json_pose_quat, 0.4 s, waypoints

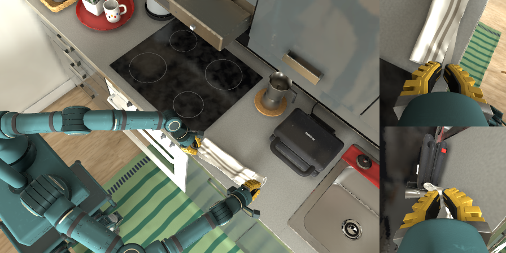R 641 -658 978, 94 -12 -32, -34 -43 -84, 1. L 606 -368 930, 21 -51 -84, -95 -31 -5, 6. Camera 170 -710 2226, 34 30 -89, 71 -71 3
{"right": {"position": [0.641, -0.658, 0.978], "rotation": [0.270, -0.667, 0.463, -0.518], "gripper": 0.001}, "left": {"position": [0.606, -0.368, 0.930], "rotation": [0.148, 0.771, -0.569, 0.245], "gripper": 0.006}}

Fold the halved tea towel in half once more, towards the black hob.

{"right": {"position": [0.638, -0.671, 0.959], "rotation": [0.308, -0.633, 0.520, -0.484], "gripper": 0.002}, "left": {"position": [0.614, -0.368, 0.931], "rotation": [0.171, 0.767, -0.561, 0.259], "gripper": 0.007}}
